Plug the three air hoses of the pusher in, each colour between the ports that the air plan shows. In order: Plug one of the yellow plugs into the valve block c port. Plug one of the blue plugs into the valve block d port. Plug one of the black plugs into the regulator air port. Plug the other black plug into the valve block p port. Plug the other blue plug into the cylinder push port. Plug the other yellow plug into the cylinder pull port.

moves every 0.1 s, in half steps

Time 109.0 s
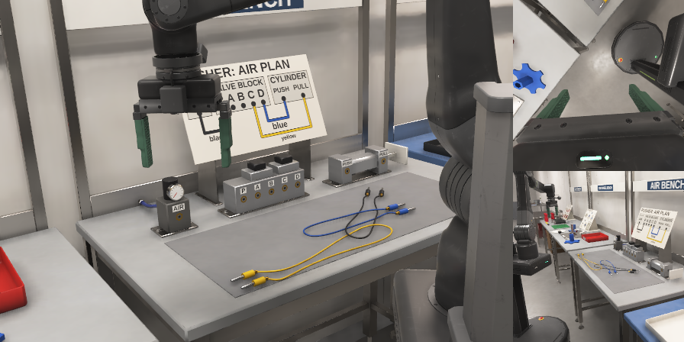C518 R470564458500600500599500485110e556473450

R502498500
B501498503
B505494512
B510489524
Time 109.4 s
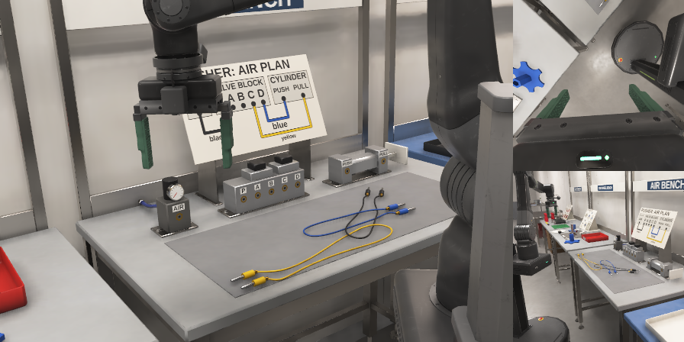C518 R470564456500600500599500486110e557473451

B515484535
B519479546
R503500503 B523475555
B526472563
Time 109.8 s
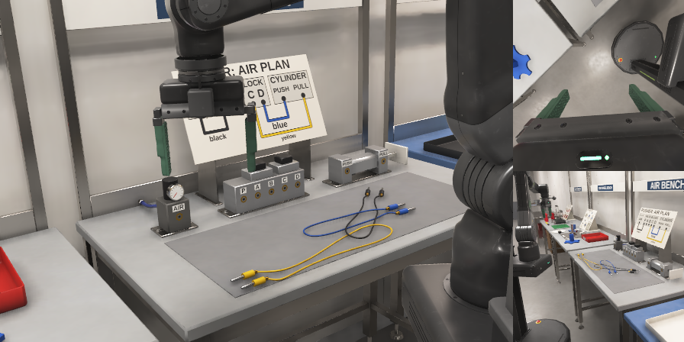C518 R481564447500600500600500502110e566472454

B529469569
B532467573
B533466576
B533466577
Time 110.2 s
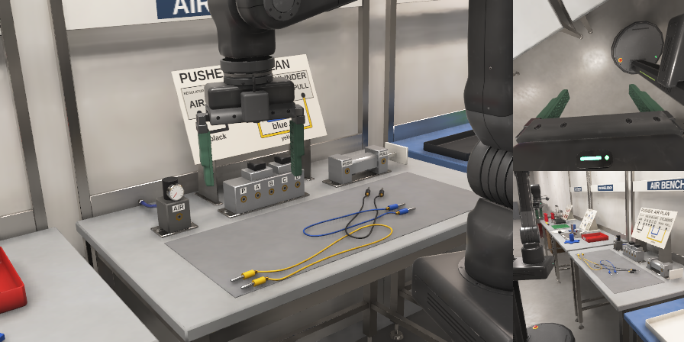C518 R495564438500600500598500522110e578473463

B532467575
B530468572
B528470567
B525473560
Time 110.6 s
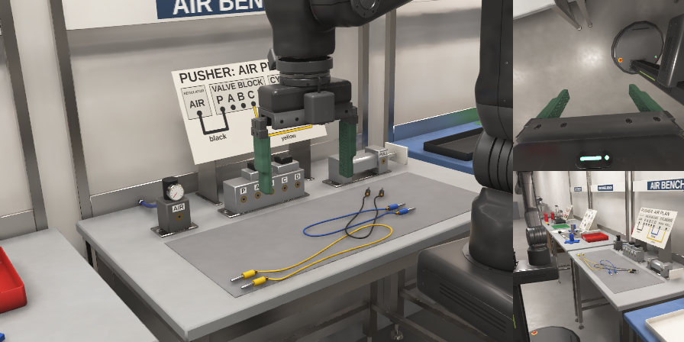C518 R514564431500600500589500545110e588473473

B522477551
B517482541
B512486531
B508491520
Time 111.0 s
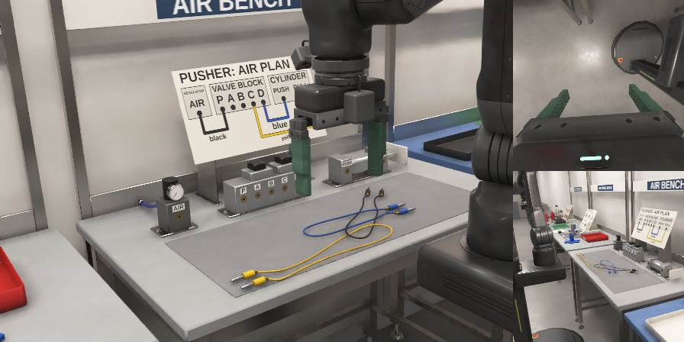C518 R523564429500600500584500554110e593473481

hold
hold
hold
hold
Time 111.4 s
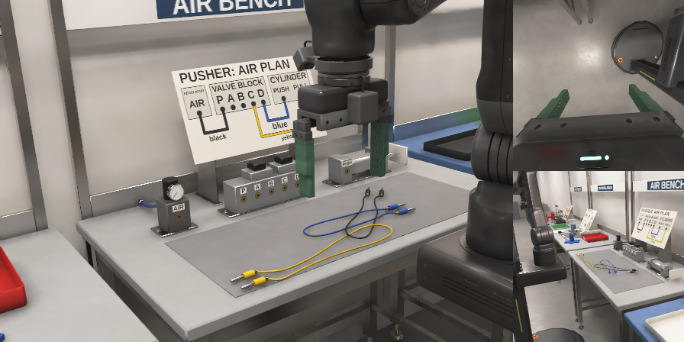C518 R524564429500600500583500555110e593473482

hold
hold
R501506502e500506500
R501518502e500518500
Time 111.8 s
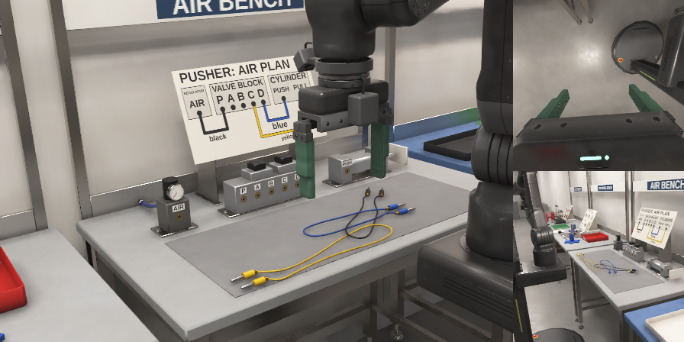C518 R524565429500600500583500555110e593473482

R501530504e500532500
R501540504e500540500
R501548502e498542497
R501548502e498542497
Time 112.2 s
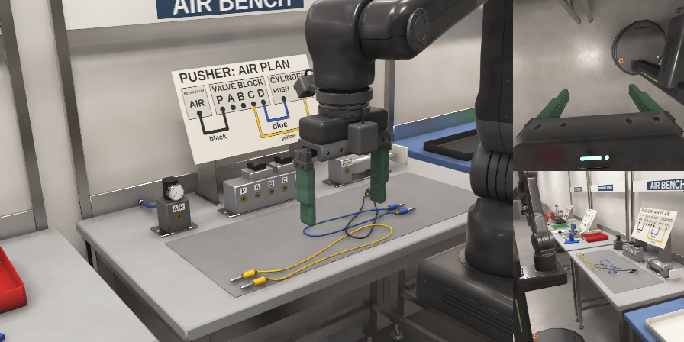C518 R524575429500600500583500555110e593481481

R501542502e499542498
R501542504e500542500
R501542504e500542500
R501540502e500542500
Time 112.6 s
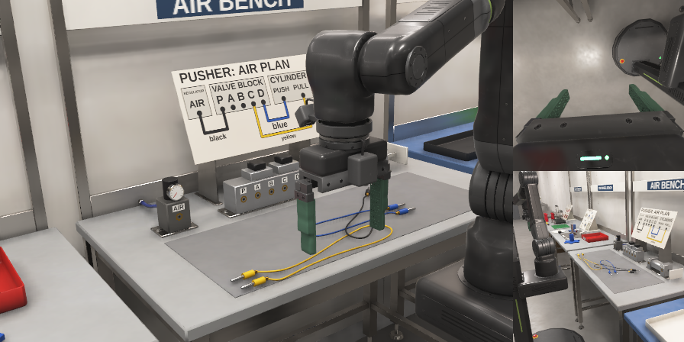C518 R524585429500600500583500555110e593490481

R501538502e500542500
R501538502e500542500
R499540503e500542500
R501540502e500542500
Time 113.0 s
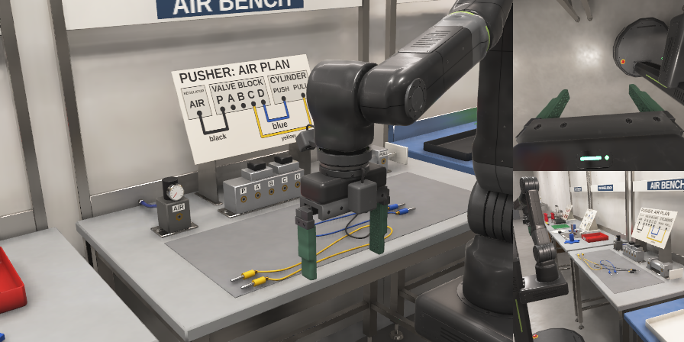C518 R524594429500600500583500555110e593500481

R502540503e500542500
R502540503e500542500
R499536503e500542500
R499526503e501538502
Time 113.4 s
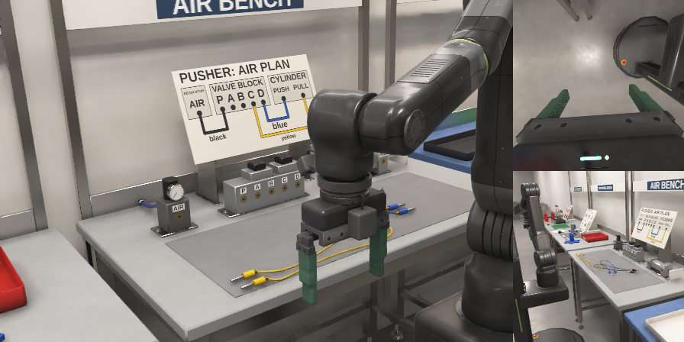C518 R524601429500600500583500555110e593509481

R501512502e501522502
hold
hold
hold
hold
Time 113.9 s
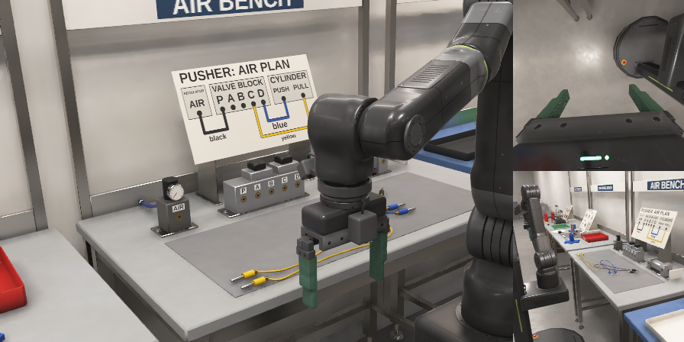C518 R524603429500600500583500555110e593512482

R498500508500500500460
R489502530501496502460
R479506558505494504460
R468508588509488506500
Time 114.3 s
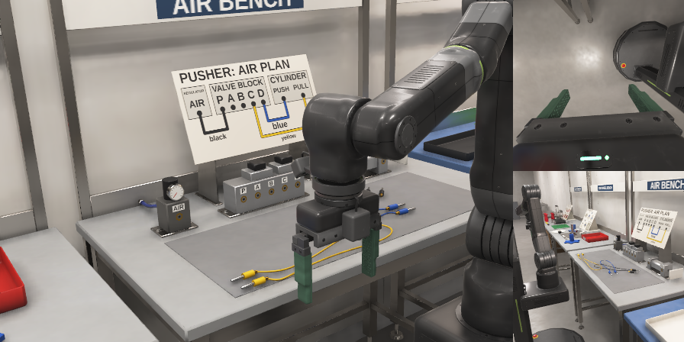C518 R523603433499600501582500557108e593511483

R457508607512482511460
R453510618515480514460
R452510621517478515460
R454510620519474516481
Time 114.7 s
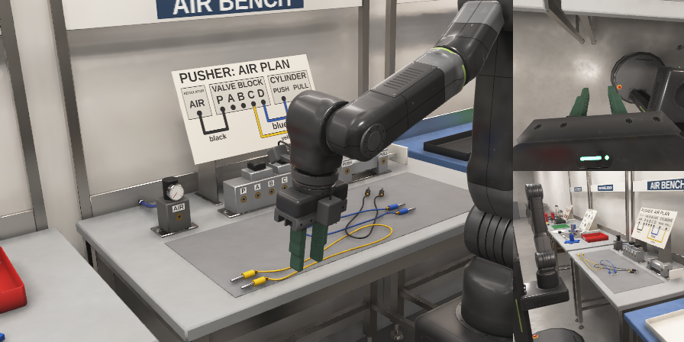C518 R512606460489599511573500569027e594510489

R453510618518474519500
R453510618516474520500
R453510618515474521500
R454510620515474521500
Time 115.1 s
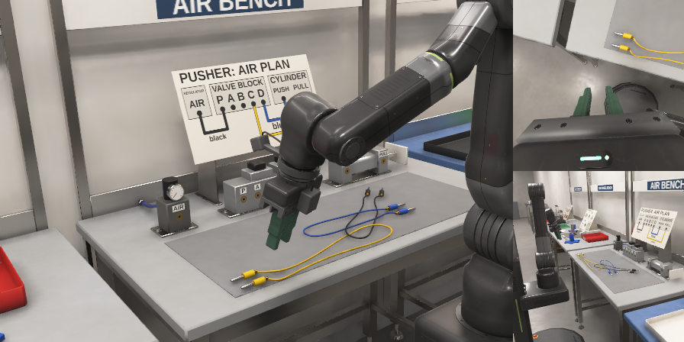C518 R502608485473594519557500582026e596510494

R454510617514476520500
R456508613510480518500
R457508607509482516500
R467508586506488513500
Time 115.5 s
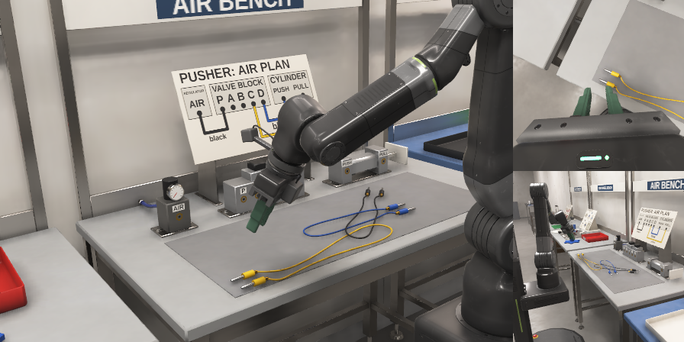C518 R492611510458589520543500590026e594510498

R476504560505494507500
R488500532502496503500
hold
R501498502501500502500
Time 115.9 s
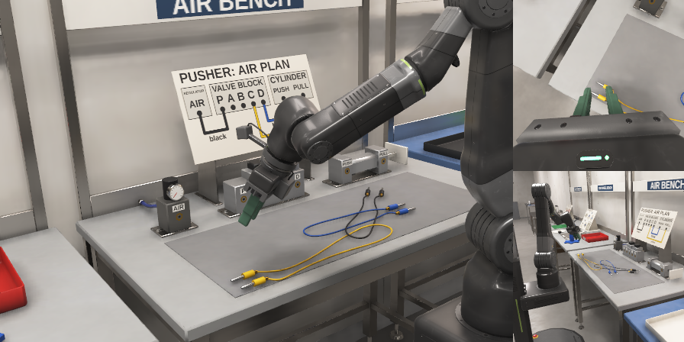C518 R489612518455587519540500592026e592510499

hold
hold
R501514504499488498500
R500530507498472497500
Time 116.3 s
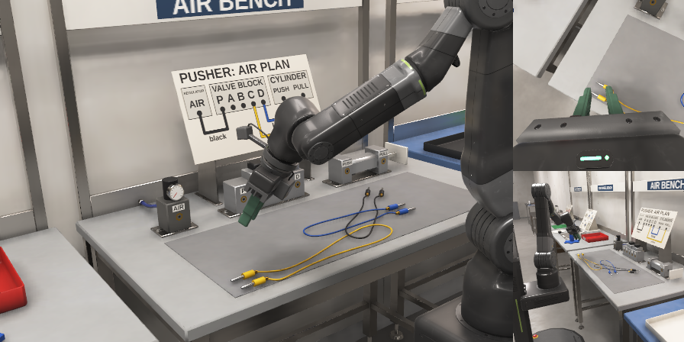C518 R489613518454587518537500593026e591510499

R499538513498458494500
R499540513499448491500
R501540512499442488500
R501538512500440490500
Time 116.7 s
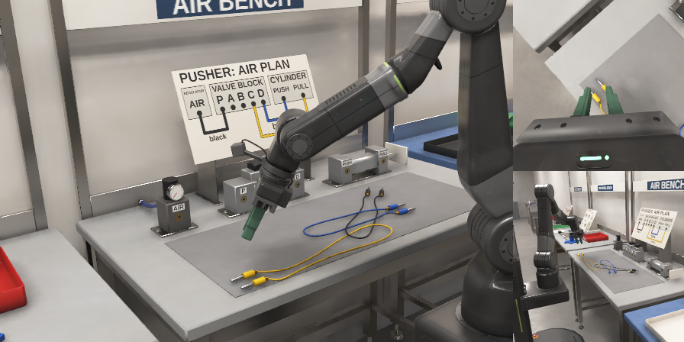C518 R488620520456590503506500600026e584512502

R501538512500440490500
R501538512502440489500
R501538512503446491500
R501536512504456495500
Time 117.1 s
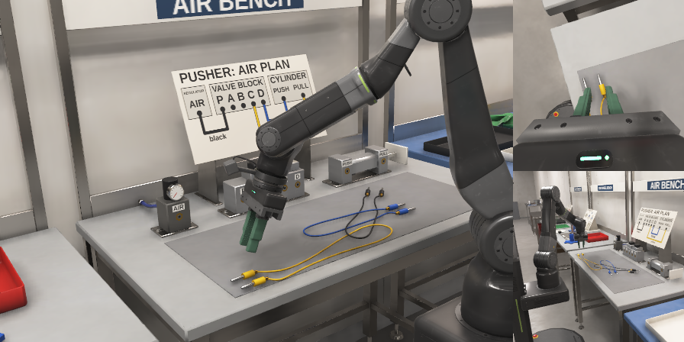C518 R488629523466593486462500593026e573515507

R501532512502472496500
R501526512502484496500
R503516508
hold
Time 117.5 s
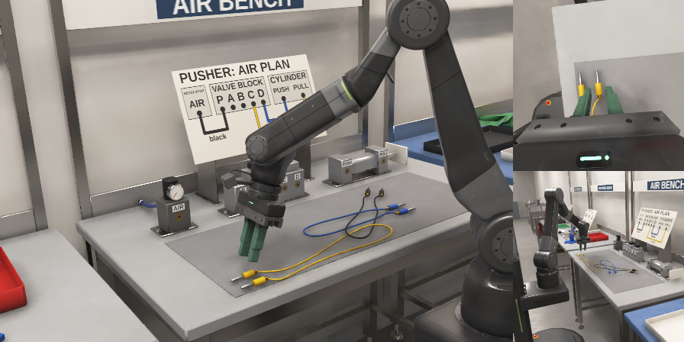C518 R488636525472594481445501584026e567518509

hold
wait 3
R503498501
R503496501
hold
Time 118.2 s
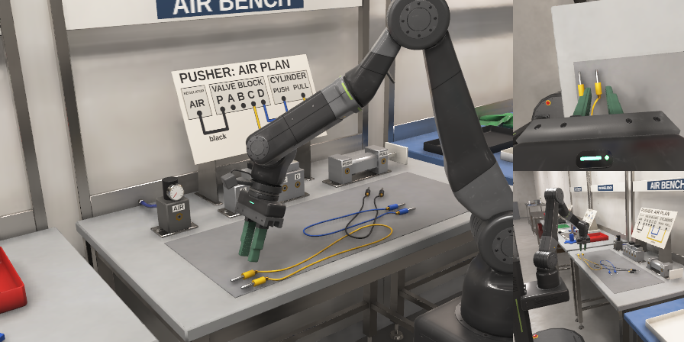C518 R488636526472594481445500584026e567518509

hold
hold
R503510501
R504522499499502503500
R503528498
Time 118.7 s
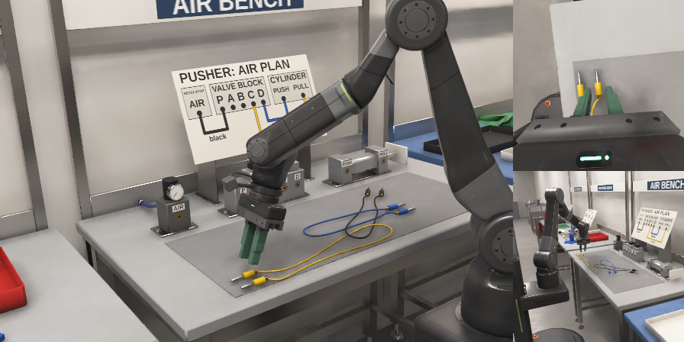C518 R488638525471594481446500584026e566518509

R503528498500502500500
R502526499
R503520501
R503516501
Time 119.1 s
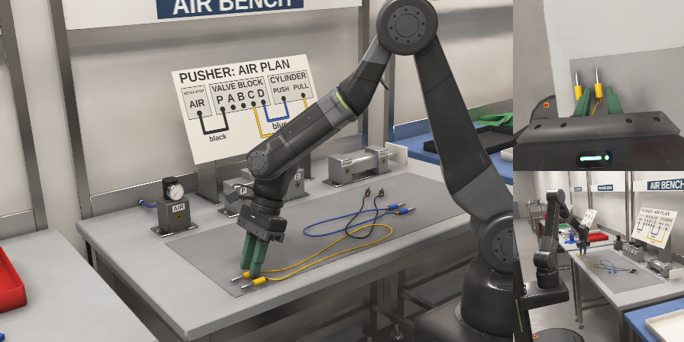C518 R488644525471594481446500584026e563520510

R503512501
hold
hold
R503498501500500500474
hold
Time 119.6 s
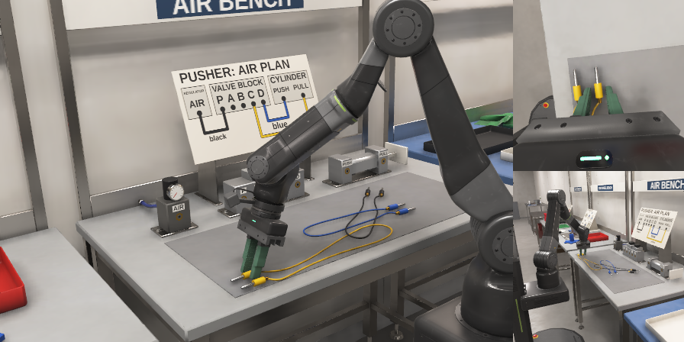C518 R488646525471594481446500584026e561521510

hold
hold
hold
hold
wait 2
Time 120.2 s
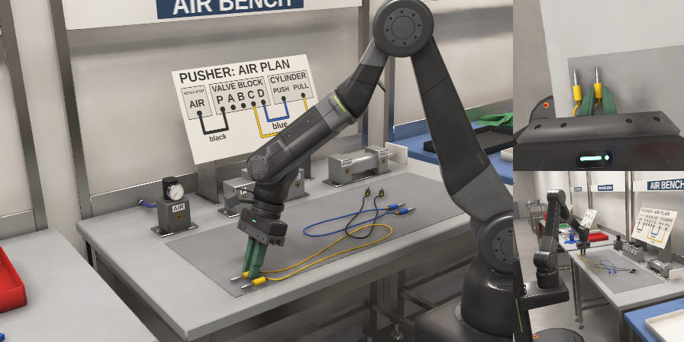C518 R488646525471594481446500584013e561521510

R506474513501504502500
R514450531501510502500
R529444563500522500500
R540452589500536500500
